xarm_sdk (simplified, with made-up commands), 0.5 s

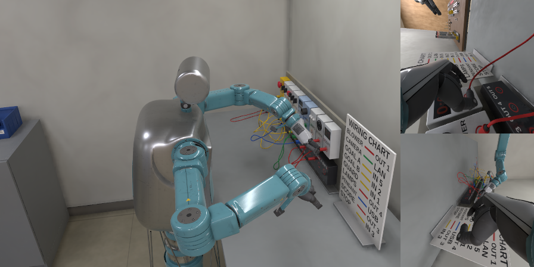R 441 -341 229, 67 1 -74, -1 100 0, 15, tips 17 26 106, 17 68 108, 6 43 74. L 584 23 187, 67 0 -74, 0 100 0, 13, tips 17 -28 106, 17 -68 108, 6 -43 71. Base. Camera 70 -1213 921, 4 90 -44, 99 -9 -9
right.set_servo_cartesian([441.3, -341.0, 228.5, 179.8, 42.2, -179.8])
right.set_gripper_position(129)
right.move_thumb(17.3, 25.9, 106.2)
right.move_index(17.2, 67.9, 107.7)
right.move_middle(6.1, 43.0, 73.8)
left.set_servo_cartesian([584.1, 23.2, 187.0, -180.0, 41.9, 179.8])
left.set_gripper_position(112)
left.move_thumb(17.5, -27.7, 106.2)
left.move_index(17.1, -67.7, 107.9)
left.move_middle(6.3, -43.0, 71.3)
base.move(0.0, 0.0, 0.0)

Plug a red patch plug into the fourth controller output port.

right.set_servo_cartesian([441.2, -341.0, 228.6, 179.9, 42.2, -179.8])
right.set_gripper_position(131)
right.move_thumb(17.2, 25.8, 106.3)
right.move_index(17.4, 68.0, 107.6)
right.move_middle(6.1, 43.3, 73.2)
left.set_servo_cartesian([513.4, 44.1, 225.0, -179.9, 41.9, 179.9])
left.set_gripper_position(107)
left.move_thumb(17.4, -27.5, 106.5)
left.move_index(17.4, -66.5, 107.6)
left.move_middle(6.3, -43.1, 73.2)
base.move(-0.2, 0.0, 0.0)
